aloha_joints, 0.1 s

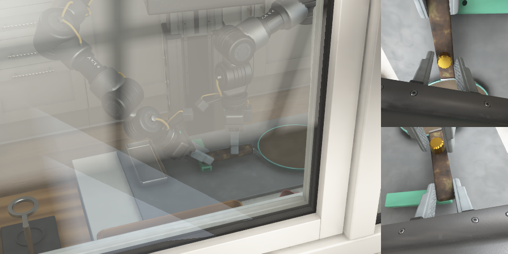R joints 75 31 -113 80 -21 28 50, 537 -89 59, -9 76 -64, 99 12 0, 29. L joints 82 -5 -104 69 -75 -3 62, 528 -11 76, 2 0 -100, -97 23 -2, 36. Torso joints 755. Camera 1884 -330 1003, -84 13 -53, 17 98 -4
[1.440, -0.087, -1.818, 1.207, -1.304, -0.058, 1.078, 0.33, 1.312, 0.537, -1.973, 1.401, -0.375, 0.489, 0.867, 0.26, 0.755]

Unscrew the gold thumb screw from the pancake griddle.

[1.464, -0.088, -1.861, 1.227, -1.266, -0.025, 0.814, 0.33, 1.313, 0.535, -1.974, 1.401, -0.377, 0.489, 0.867, 0.00, 0.755]
